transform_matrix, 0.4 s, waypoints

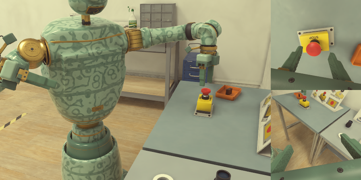R 452 -267 1099, 24 85 -47, 94 -7 35, 110. L 476 370 981, 7 -4 -100, -28 96 -6, 60. Base. Camera 1137 -410 1345, -78 50 -38, 54 84 -2
right matrix: -0.263 0.935 0.238 0.452 0.519 -0.071 0.852 -0.267 0.814 0.347 -0.466 1.099; gripper: 0.110
left matrix: -0.959 -0.276 0.072 0.476 -0.279 0.959 -0.042 0.370 -0.058 -0.061 -0.997 0.981; gripper: 0.060
base: 0.000 0.000 0.000

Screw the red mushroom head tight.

right matrix: -0.263 0.935 0.239 0.451 0.519 -0.072 0.852 -0.266 0.813 0.348 -0.467 1.100
left matrix: -0.866 -0.415 0.278 0.450 -0.465 0.873 -0.145 0.383 -0.182 -0.255 -0.950 0.992; gripper: 0.068
base: 0.000 0.000 -0.001
